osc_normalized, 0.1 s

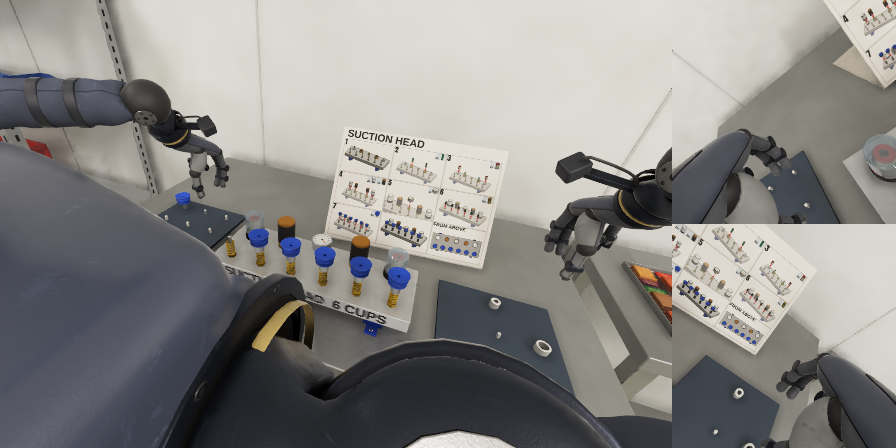R 489 -443 207, 0 0 -100, 100 -2 0, 52, tips 15 13 124, 24 80 126, 6 80 126, -10 40 66, -21 39 60. L 534 247 152, -3 -1 -100, -100 1 3, 49, tips 15 -15 124, 23 -79 125, 6 -79 125, -10 -40 66, -21 -39 60. Base. Camera 20 -189 489, 81 21 -55, 30 -95 8

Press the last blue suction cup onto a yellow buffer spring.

[0.000, 0.000, 0.000, 0.000, 0.000, 0.000, -0.08, 0.000, 0.000, 0.000, 0.000, 0.000, 0.000, 0.000, 0.000, 0.000, 0.000, 0.000, 0.000, 0.000, 0.000, 0.000, 0.063, 0.134, -0.036, -0.001, -0.002, -0.031, -0.02, 0.000, 0.000, 0.000, 0.000, 0.000, 0.000, 0.000, 0.000, 0.000, 0.000, 0.000, 0.000, 0.000, 0.000, 0.000, 0.000, 0.000, 0.000]
